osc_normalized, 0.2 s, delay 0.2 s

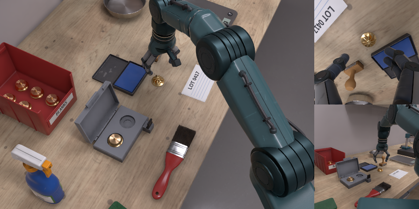R 651 89 77, 6 1 -100, -20 98 0, 59, tips 0 -38 122, 10 36 123, -10 36 123. Camera 9 331 891, 52 -19 -83, -31 -95 3

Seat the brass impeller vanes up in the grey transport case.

[-0.004, 0.005, -0.076, -0.010, 0.025, 0.201, 0.15, 0.000, 0.045, -0.006, 0.000, -0.037, -0.003, 0.000, -0.037, -0.003]
